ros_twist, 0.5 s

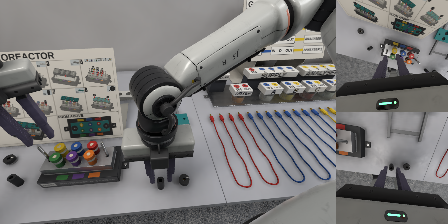R 316 -95 61, 0 0 -100, -34 -94 0, 31. L 479 140 163, 1 -1 -100, 10 -99 1, 32. Base. Head -25 43. Camera 145 -35 449, 67 -31 -68, -42 -91 0

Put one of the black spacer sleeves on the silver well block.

right_twist: {linear: {x: 0.000, y: 0.000, z: 0.000}, angular: {x: 0.00, y: 0.00, z: 0.00}}
right_gripper: {position: 0.031}
left_twist: {linear: {x: 0.030, y: 0.151, z: -0.097}, angular: {x: 0.02, y: 0.00, z: 0.70}}
left_gripper: {position: 0.032}
cmd_vel: {linear: {x: 0.000, y: 0.000}, angular: {z: 0.000}}
head: {pan: 0.00, tilt: 0.00}
